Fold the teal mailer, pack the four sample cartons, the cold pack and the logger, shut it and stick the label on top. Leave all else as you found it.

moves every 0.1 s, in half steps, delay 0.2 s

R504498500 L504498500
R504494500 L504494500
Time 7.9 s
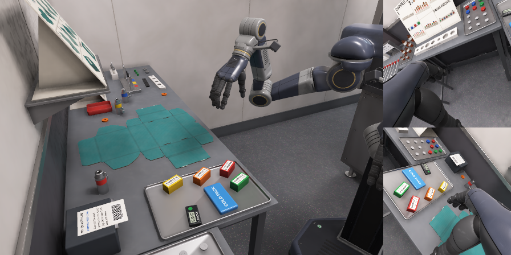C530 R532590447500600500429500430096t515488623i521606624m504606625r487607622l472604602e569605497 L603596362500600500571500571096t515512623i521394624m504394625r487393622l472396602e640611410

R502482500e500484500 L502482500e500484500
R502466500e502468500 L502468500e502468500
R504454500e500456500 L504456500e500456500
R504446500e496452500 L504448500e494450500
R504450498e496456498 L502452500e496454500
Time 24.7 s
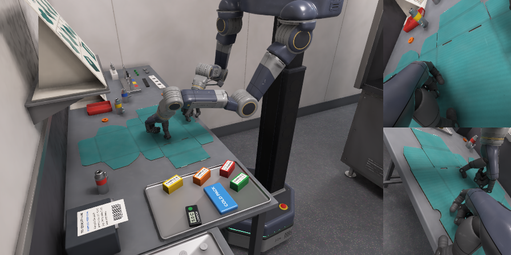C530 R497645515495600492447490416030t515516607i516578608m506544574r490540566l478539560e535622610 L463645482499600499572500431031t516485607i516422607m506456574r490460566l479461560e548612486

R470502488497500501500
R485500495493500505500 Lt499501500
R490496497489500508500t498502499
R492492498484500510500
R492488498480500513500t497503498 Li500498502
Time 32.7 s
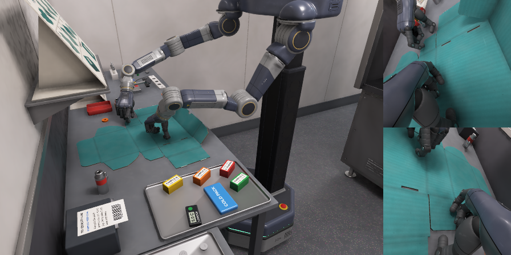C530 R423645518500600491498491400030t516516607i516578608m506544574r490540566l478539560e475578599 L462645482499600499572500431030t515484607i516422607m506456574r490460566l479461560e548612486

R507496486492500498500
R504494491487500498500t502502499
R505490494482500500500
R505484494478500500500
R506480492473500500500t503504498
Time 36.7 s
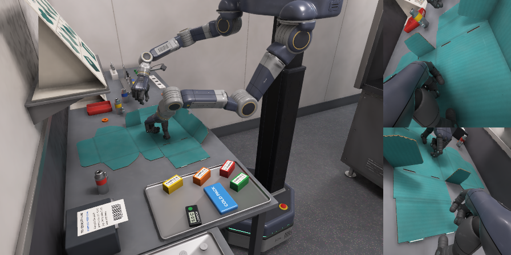C530 R436640551498599488486487402030t516516607i516578608m506544574r490540566l478539560e491575635 L462645482499600499572500431031t515485607i516422608m506456574r490460566l479461560e548612486

hold
R497512496503500499500
R498522495
R498522495504500500500 Lt500501502
R500514496504500500500
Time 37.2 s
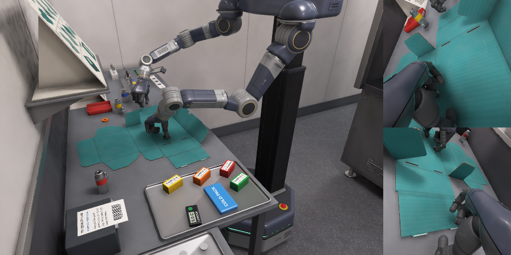C530 R435643550498599489486489402030t516516607i516578608m506544574r490540566l478539560e490576633 L462645482499600499572500431031t515485607i516422608m506456574r490460566l479461560e548612486

R508506479
R517504466
R512500475497500501500 Lt499501502
R507496486491498500500t502501500
R505494489485498499500t504502499
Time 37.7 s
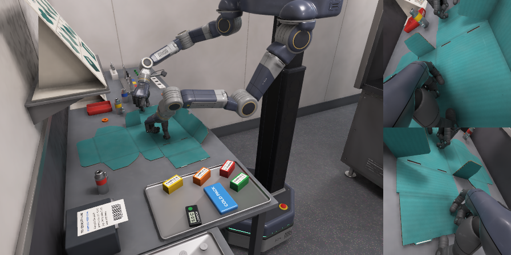C530 R437645547498600492485491401032t513514608i516578608m506544574r490540566l478539560e489576632 L462645482499600499572500431031t514485607i516422608m506456574r490460566l479461560e548612486

R505490489482500500500e521524511
R505484489477500502500t505503498e527528513
R507480490472500502500
R508474488470500503500t505504497
R510468485469500505500t505505497
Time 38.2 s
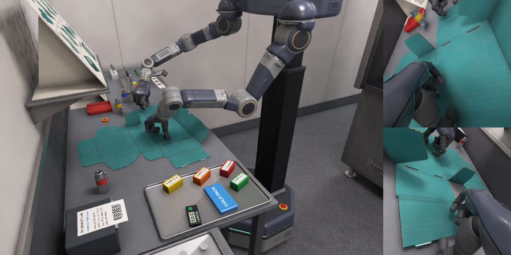C530 R437642547496597476487476404033t514513608i516578608m506544574r490540566l478539560e495584635 L462645482499600499572500431031t514485607i516422608m506456574r490460566l479461560e548612486

R512462481470500503500t505505497 Li499498501
R513462478470500501500 Lt499500501
R517466470479500501500t505503498
R517470466e504502502
R516478463t504500499e494490504
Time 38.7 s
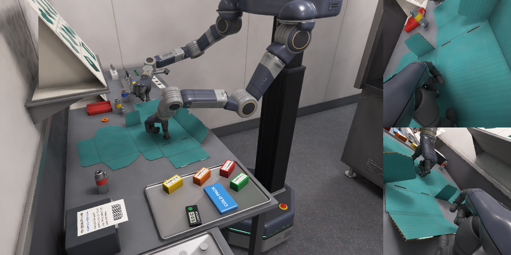C530 R438631545492587452487451414028t516518606i516578608m506544574r490540566l478539560e504593636 L462645482499600499572500431031t514484607i516421607m506456574r490460566l479461560e548612486

R514484467t503498500 Lt500501502
R511494479501500498500t501497500
Rt501496501
Rt500495501 Li500499502
R503504495
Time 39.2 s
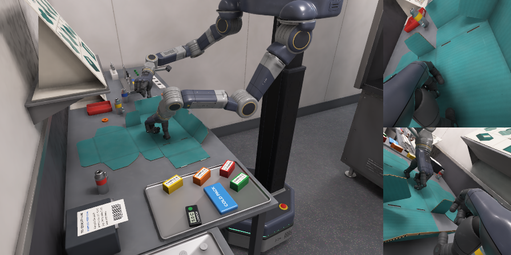C530 R441626539493587451488451414027t518519606i516578608m506544574r490540566l478539560e502590637 L462645482499600499572500431030t514484607i516421607m506456574r490460566l479461560e548612486

Rt500495501
Rt501496500 Li500499502
hold
hold
R490510515510500498500 Lt500501502
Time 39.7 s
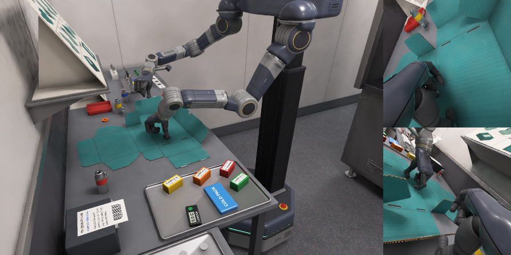C530 R441625539493587451488451414031t516515607i516578608m506544574r490540566l478539560e502590637 L462645482499600499572500431030t514484607i516421607m506456574r490460566l479461560e548612486

R478518536520500496500
R473536540524500496500t500500499e479466503
R480556530526500497500t499501500e478474496
R491564509521500497500e479488487 Li500500502
R504560488517500497500t499501500
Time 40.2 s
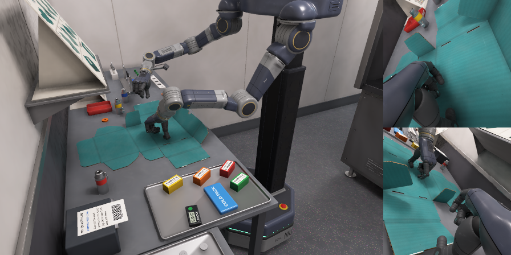C530 R436632547495593465487464408031t517515607i516578608m506544574r490540566l478539560e498584637 L462645482499600499572500431030t514484607i516421607m506456574r490460566l479461560e548612486

R515532470500500500500
R523498458479500503500 Lt500501502
R520466465469502505500
R514442476468500506500e535534506
R513432478471498504500e522518504
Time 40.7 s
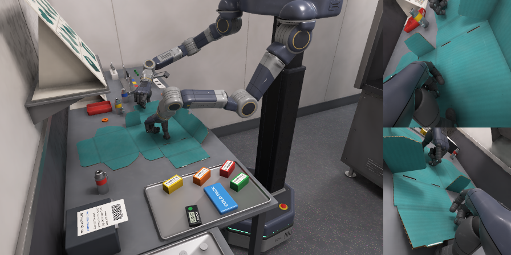C530 R440640541495593463487463408030t516516607i516578608m506544574r490540566l478539560e500591634 L462645482499600499572500431031t515484607i516422608m506456574r490460566l479461560e548612486

R515430474479496503500e510506503 Li499499501
R520434465486492502500e493494501 Lt499501502
R522442455494492499500
R526452444503496499500
R529462436507500499500t500500499
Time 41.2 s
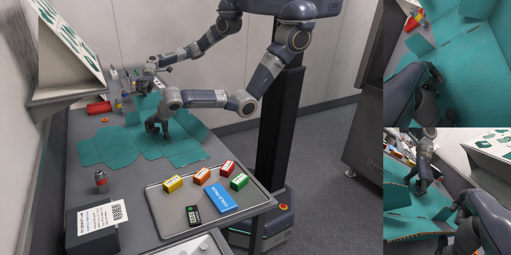C530 R444621533494583444492444417030t516516607i516578608m506544574r490540566l478539560e501591635 L462645482499600499572500431030t514484607i516421607m506456574r490460566l479461560e548612486

R533472429514500498500e448440488
R535482426519500498500e431416477
R536494424525500499500
R536502424529500496500
R533512425531500495500e428384411
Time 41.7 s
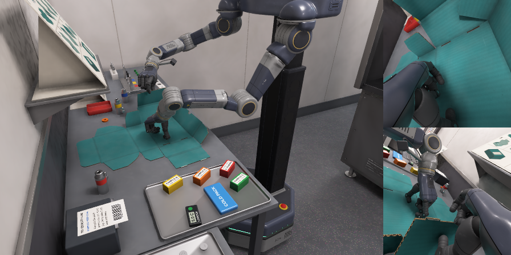C530 R453613516496589456492455411030t515516607i516578608m506544574r490540566l478539560e485571629 L462645482499600499572500431030t514484607i516421607m506456574r490460566l479461560e548612486

R529516434530502497500e443388400
R512488466521502499500e473418437
R496456503512500499500t501499500
R489440521507500499500
R489444521504500500500
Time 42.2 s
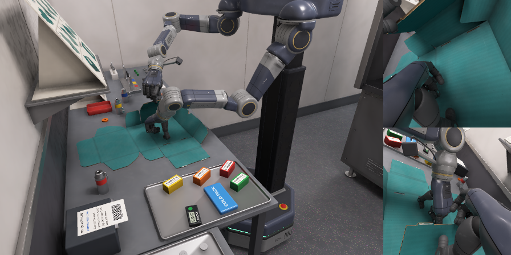C530 R460612502498598479491479403030t516516607i516578608m506544574r490540566l478539560e473547612 L462645482499600499572500431030t514484607i516421607m506456574r490460566l479461560e548612486

R493468510503500499500
R496490503
R498500499 Li500500501
Rt499500500 Li500500502
hold
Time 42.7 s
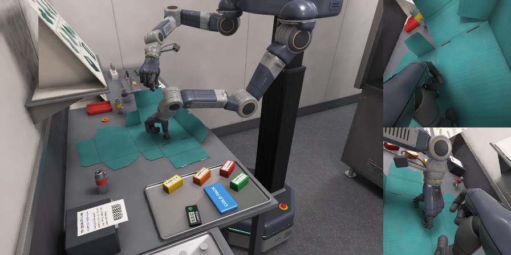C530 R458603506498598482491482402031t516515607i516578608m506544574r490540566l478539560e475543614 L462645482499600499572500431030t514484607i516421607m506456574r490460566l479461560e548612486

hold
R506512492506494501500 L508490497503498499500
R512524486513486500500e489500468 L514450494504496500500
R515526483515484501500e487500458 L533422487506490505500t501500500i500501499
R519522485513484502500e488506461 L559418485509486509500t502499499
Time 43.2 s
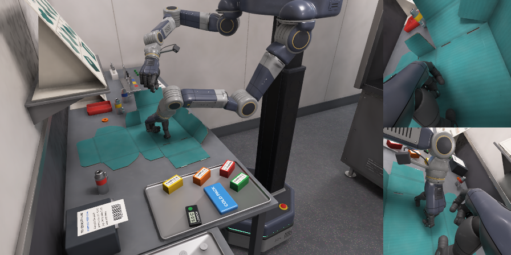C530 R459606504500599487496487401031t516515607i516578608m506544574r490540566l478539560e473543611 L463640481499600500573501432032t514485609i516421609m506456574r490460566l479461560e549612486

R522524487513484502500 L579426486510486512500t502499498
R520532487513484500500 L586436485511486514500
R512552490509488500500 L590456489512486513500
R506572492504494500500e494538477 L597476495512486513500
R502586496 L604490503511486514500
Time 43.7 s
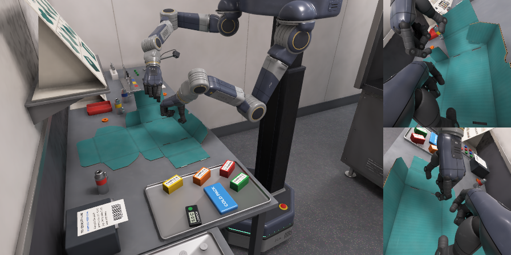C530 R463615501500600499511499401031t515515607i516578608m506544574r490540566l478539560e471547601 L483622478487599508581515443030t516484607i516422608m506456574r490460566l479461560e561620488

R503594499502500501500 L605498505509488513500
R504598502e502560483 L591516505508490511500
R502592501e504554484 L568538503507492508500
R500564500e504540491 L532566498504496504500
R500534500 L503582495
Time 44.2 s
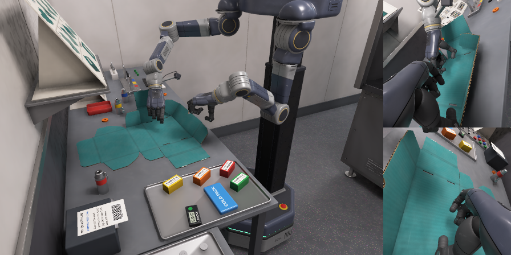C530 R463641501500600500512500401031t515515607i516578608m506544574r490540566l478539560e471562597 L507624479474596514584530454030t516484607i516422608m506456574r490460566l479461560e589626496

R502518501 L496556496
R501518503 L500518500
R501526503
R501532503
R502534501t501500500
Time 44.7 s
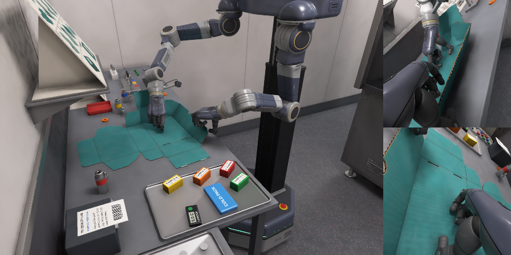C530 R463645500500600500511500401030t515516607i516578607m506544574r490540566l478539560e471565596 L507635478473595514584530455030t516484607i516422608m506456574r490460566l479461560e596626498

hold
Rt501499501
hold
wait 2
Ri499500502 L496502496
L492502494
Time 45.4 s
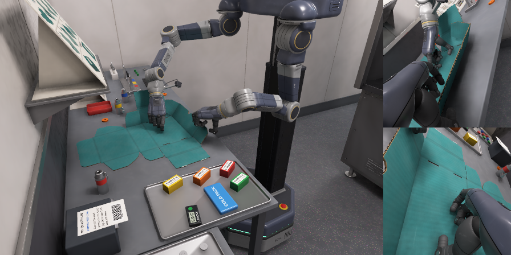C530 R463645500499600501511501401030t516516607i516578607m506544574r490540566l478539560e471565595 L507635478473595514584530455030t516484607i516422608m506456574r490460566l479461560e596626498

hold
Rt500499501
hold
hold
Rt500499501i499501502 L475490488502500501500
L454476475
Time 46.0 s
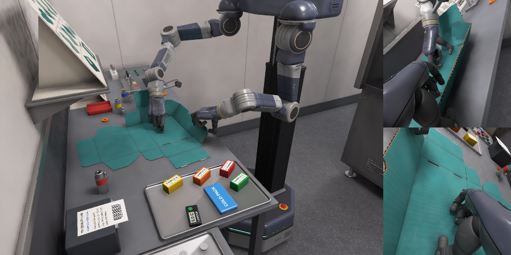C530 R463645500499600500511501401030t516516607i516578607m506544574r490540566l478539560e471565595 L507635478473595514584530455030t516484607i516422608m506456574r490460566l479461560e595626497

R504534502499498497500 L445476471499500497500
L443482471498500495500
L439490474496500494500
Ri499502502 L436498481494504490500
L441502497492514489500
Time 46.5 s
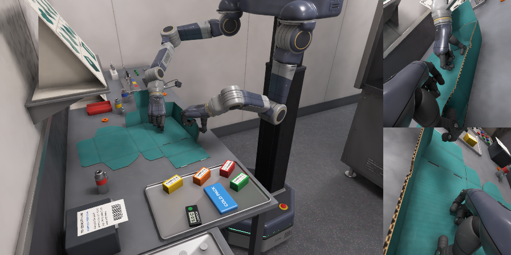C530 R463645500499600500511500401030t516516607i516578607m506544574r490540566l478539560e471565595 L493630471476596513585528454031t516485607i516422608m506456574r490460566l479461560e577625492

L448502514492522489500
L461500534492528489500e445478493
Rt500498501 L474496547492532489500
L492492556496530494500
L509492558499526497500
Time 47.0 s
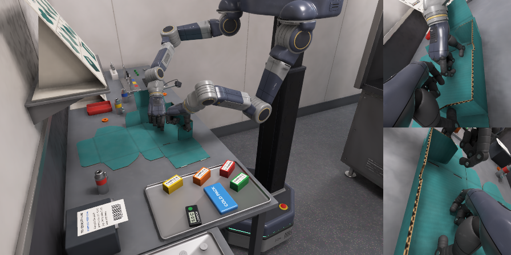C530 R463645500499600500511500401030t516516607i516578607m506544574r490540566l478539560e471565595 L481630478489599509574515435031t516485607i516422608m506456574r490460566l479461560e560619488

R503534504i499503502 L522500555500516500500
L527508554500508500500
L533516550
L533520541
L523518525
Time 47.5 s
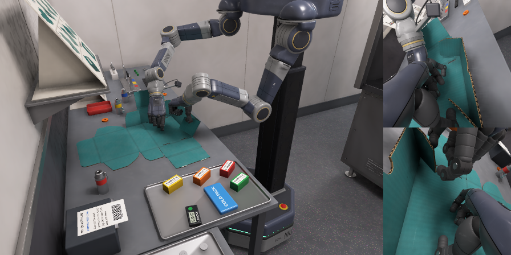C530 R463645500499600500511500401030t516516607i516578607m506544574r490540566l478539560e471565595 L488630493491599510565513425030t515485607i516422608m506456574r490460566l479461560e566622492

L507508504t500499500
L480484472
L457464443502498501500
Ri499504503 L459460426502488501500t501500500
L470466420502480501500t501501500
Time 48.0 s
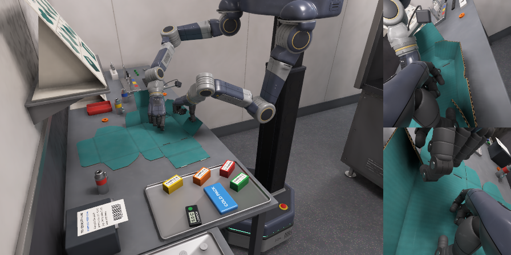C530 R463645500499600500511500401030t516516607i516578607m506544574r490540566l478539560e471565595 L487628491490599510565514426029t515484607i516422608m506456574r490460566l479461560e564621491

L474476418502478501500
Ri499504502 L469488413502478501500
L461500411501482503500
L455510411501488503500
L451518415502492501500
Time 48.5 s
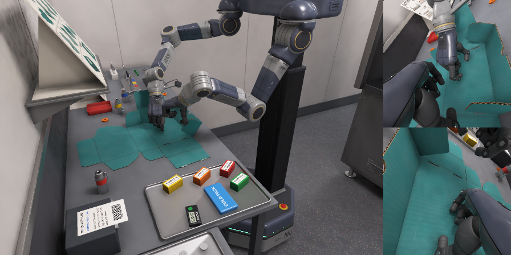C530 R463645500499600500511500401030t516516607i516578607m506544574r490540566l478539560e471565596 L478622468487599510578516440030t516484607i516422608m506456574r490460566l479461560e554615483

Ri499505502 L446524420500494500500
L443536427
L444548437
L457564456495498497500
L472574475492498494500
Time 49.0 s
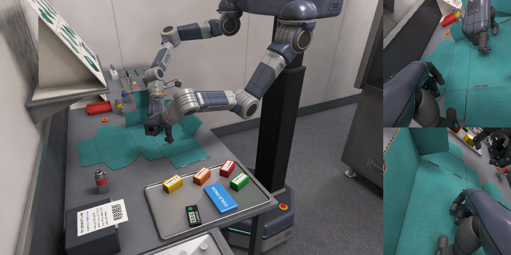C530 R463645500499600500511500401030t516516607i516578607m506544574r490540566l478539560e471565596 L464630447487599510580517443030t516484607i516422608m506456574r490460566l479461560e544605471

L487550489
L495518497498500499500
hold
hold
hold
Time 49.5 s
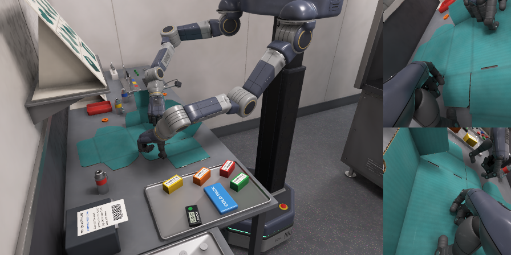C530 R463645500499600500512500401030t516516607i516578607m506544574r490540566l478539560e471565596 L460640444490599507581512443030t516484607i516422608m506456574r490460566l479461560e543603469

Ri499506503
L500504500
Rt499498501
hold
L498502499
Ri498506503
hold
Rt498498501 L499508497
L500520496499500497500
L500526496497500496500
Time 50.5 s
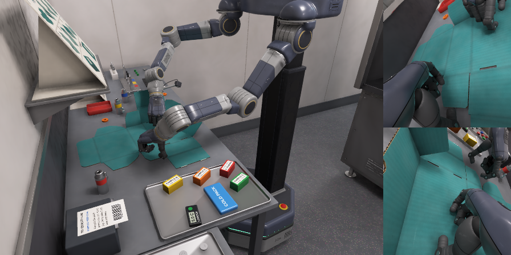C530 R463645500499600500511500401030t516516607i516578607m506544574r490540566l478539560e471565596 L460641444490599507581512443030t516484607i516422608m506456574r490460566l479461560e543603470

L497520496497500496500
L494514508497500496500
L486506524
L485504526502500501500
L489500517504500504500
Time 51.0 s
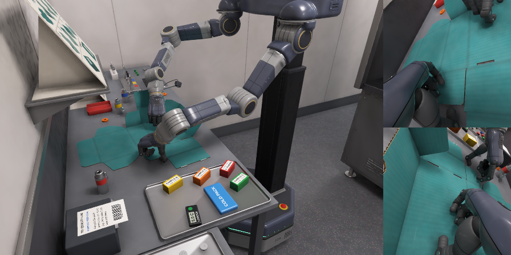C530 R463645500499600500511500401030t516516607i516578607m506544574r490540566l478539560e471565596 L460645445493600505582509443030t516484607i516422608m506456574r490460566l479461560e543603470

Ri498507502 L492498512507502508500t502497499
Rt497498501 L493496510512500513500t503496499
R504534502 L496492509513500518500t504495498
L496486507514500521500
L496480507518500522500t506494497e505510512
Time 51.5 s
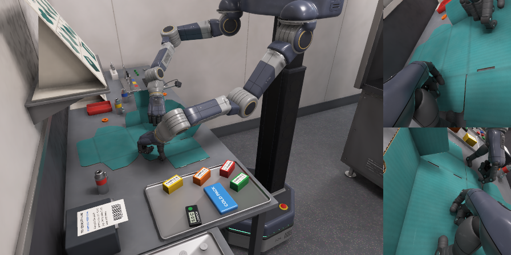C530 R463645500499600500511500401031t516515607i516579607m506544574r490540566l478539560e471565596 L459643447485598510581518443033t512488609i516422608m506456574r490460566l479461560e544605471

L496476512520500523500t506494497e504508513
Rt498499501 L495472515520500523500t506495497
L494470517520500523500
Rt498500501i499505503 L491470522515500519500t506497498
Ri499504503 L488476528508500511500t506499499
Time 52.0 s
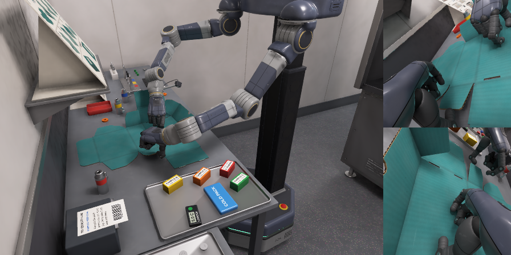C530 R463645500499600500511500401032t515515607i516580607m506544574r490540566l478539560e471565596 L459635447464590524574543448028t514483606i516422608m506456574r490460566l479461560e546607473

L481484538501500498500t505501500
L471494555492500485500t504503501
Ri499503503 L464510567486500475500t503505501
Ri499502503 L463528571481500471500
L465544565480500468500t501509502
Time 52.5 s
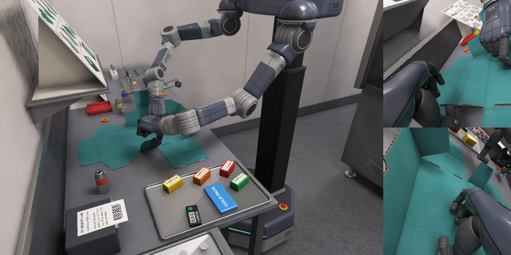C530 R463645500499600500511500401032t515515607i516580608m506544574r490540566l478539560e471565596 L454627456464590524574543448024t518478605i516422608m506456574r490460566l479461560e543606477

L464536554482500473500t499505501
Ri499501502 L472542547483500476500
L479552538484500479500t498503500
Ri499500502 L484546528487500485500t498502500
Rt499500501 L490526511495500493500t498501499
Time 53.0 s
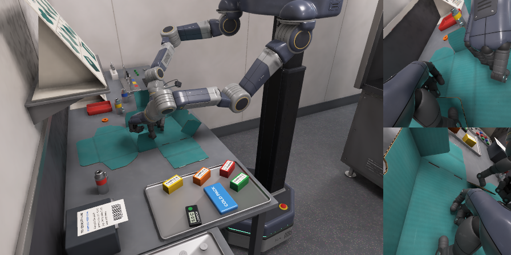C530 R463645500499600499511499401032t515515607i516580608m506544574r490540566l478539560e471565596 L447638472491599507581512443032t518486607i516422608m506456574r490460566l479461560e538602482

L497500496502506501500t498500499
Ri500499502 L504478482507518508500t498499499
L506464474510526512500t499497500i500501500
L508466470513528513500t500494499i500504499m500500498r500500498l500500498
Ri500498502 L510470467515526514500t501490498i501509497m500500497r500500497
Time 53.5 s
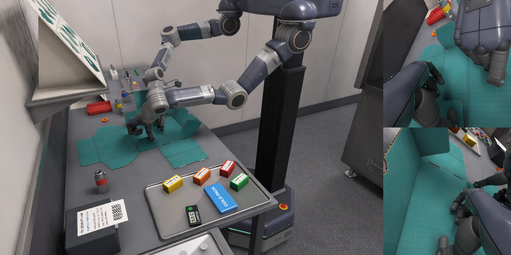C530 R463645500499600499511499401032t515515607i516580608m506544574r490540566l478539560e471565596 L446639472492599507576510435031t516486607i516422608m506456574r490460566l479461560e536599479

L510476462515526514500t501485496i502514495m500500497r500500497l501500497
Ri500497502 L509484464512522513500t502486496i502512496m500500497r500500497l501499497
L507492468499516511500t501490497i501509498m500500497r500500497
Rt499501501i500497501 L507500472486512511500t501495500i500504501m500500497r500500497l501499498
L505506476475508510500t500508503i499493504m500500502r500499503l500500503
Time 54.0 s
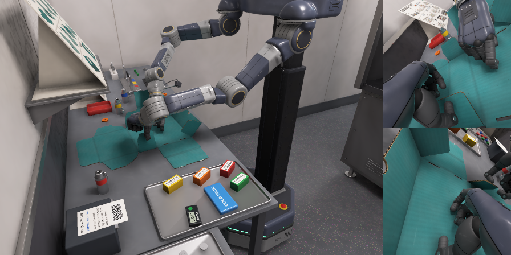C530 R463645500499600499511499401032t515515607i516580608m506544574r490540566l478539560e471565596 L449632464483596520556526422008t517469603i518437603m506456570r490460562l479460556e533592470

Ri500497501 L506510479470506510500t500508503i499493504m500500506r500500505l500501504
L505512480469506509500l500501504
Ri500496501 L504512479469506509500t500500501i500502500m500500503
L504510479469506509500t500495499i500506499m500500499r500500499l500500499
L504508484477506506500t500499500i500501500m500500499r499500500l500500501
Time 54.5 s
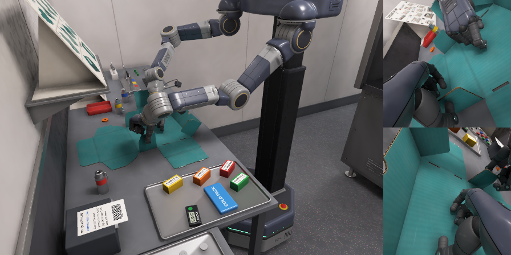C530 R463645500499600500511500401032t515515607i516580608m506544574r490540566l478539560e471565596 L450633457474596497548510413015t517474606i518432607m506457574r490460566l479461559e537598472

Rt498502501 L502504492489502504500t500495499i500504499m500500498r500500498l500500499
Lt500501501i500498501m500500501r500500501l500500501
Ri500496501 L499504497
hold
L496502498t500498500i499500500
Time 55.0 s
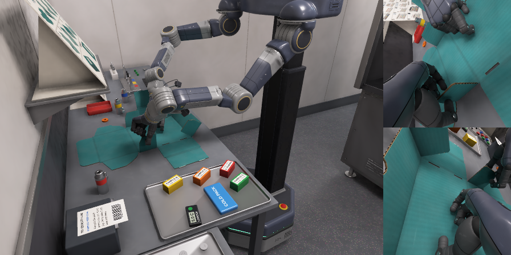C530 R463645500499600500511500401031t515515607i516579608m506544574r490540566l478539560e471565596 L451634454469594484545500411009t517470606i518436607m506457573r490460565l479461559e539601473

L491502500500502500500t500495498i500505498m500500499r500500499l500500499
L491502500500504500500t500497500i500503500m500499500r499500500l501500500
Lt500497500i500504500r499500500
Rt498502501 L499502497t500498501i500504501m500500501r500500501
hold
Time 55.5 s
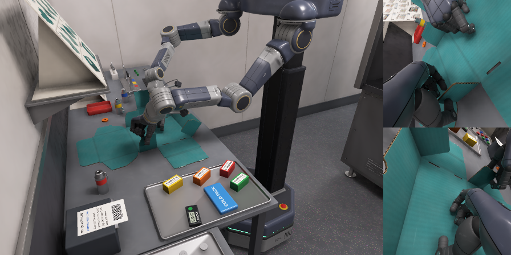C530 R463645500499600500511500401031t515515607i516578608m506544574r490540566l478539560e471565596 L450634455469594484544500410007t517468606i518437607m506456574r490460566l479461559e538599472

Lt500498500i500505500
Lt500497500i500505500
Li500505500
Lt500502500i500505500
Ri500498501 Li501505500
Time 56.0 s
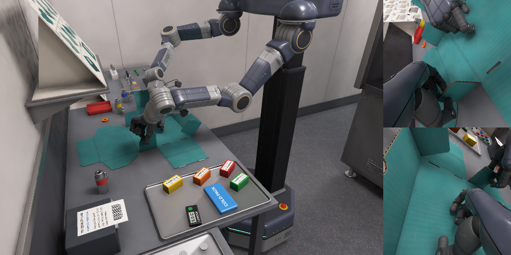C530 R463645500499600500511500401031t515515607i516578608m506544574r490540566l478539560e471565596 L450634454469594485544500410000t517465607i518443608m506457574r490460566l479461560e538599472

Lt501495497i501505497m500500499r500500498l500500499
Lt502486493i503511492m500500497r500500497l500500497
Rt498502501 Lt502480489i503515489r500500497
Lt502482490m500500497r500500497
L500500500m500500497r500500497l501499497
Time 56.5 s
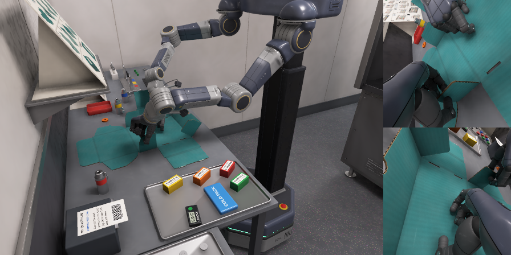C530 R463645500499600500511500401031t515515607i516578607m506544574r490540566l478539560e471565596 L450634454469594485544500410000t518464606i519449606m506456573r490460564l479461558e538599472

L508494502t502482489m500500497r500500497
L521486508i503514489m500500497r500500497
L530484512m500500497r500500497l500500498
L533486514
Ri500498501 L537488516t503482488m500500497r500499497l500500498
